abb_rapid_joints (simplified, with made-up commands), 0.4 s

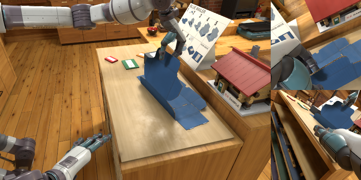R joints -18 64 29 129 96 -36 -41, 476 -356 800, 21 23 -95, 66 69 31, 35, tips 72 128 92, 38 177 120, 6 190 126. L joints 112 13 -64 67 59 -100 55, 883 -22 1008, -38 -7 -92, -91 -16 39, 31, tips 21 -33 153, 30 -83 154, 6 -85 154. Torso joints 386. Base. Camera 538 -760 1388, 21 79 -57, 96 -26 -1
T_ROB_R: MoveAbsJ [-18.2,64.2,29.4,129.3,95.6,-35.7,-40.6], v10, fine, tool0;
T_ROB_R: g_MoveTo 35.3;
T_ROB_R: Set_thumb [72.2,127.9,91.6];
T_ROB_R: Set_index [37.6,177.5,119.6];
T_ROB_R: Set_middle [6.1,189.8,125.8];
T_ROB_L: MoveAbsJ [112.0,13.1,-63.6,66.5,59.2,-100.4,55.2], v10, fine, tool0;
T_ROB_L: g_MoveTo 31.2;
T_ROB_L: Set_thumb [21.5,-32.6,152.6];
T_ROB_L: Set_index [29.5,-83.5,154.5];
T_ROB_L: Set_middle [6.0,-85.0,154.3];
Set_torso [386.0];
Set_base [0.0,0.0,0.0];

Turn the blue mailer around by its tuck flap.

T_ROB_R: Set_thumb [72.3,127.8,91.7];
T_ROB_L: MoveAbsJ [111.9,13.1,-63.6,66.4,59.3,-100.4,55.2], v10, fine, tool0;
T_ROB_L: g_MoveTo 22.5;
T_ROB_L: Set_thumb [21.3,-36.6,153.3];
T_ROB_L: Set_index [29.5,-78.6,154.8];
T_ROB_L: Set_middle [5.9,-79.4,155.0];
Set_base [-0.1,-0.1,0.0];
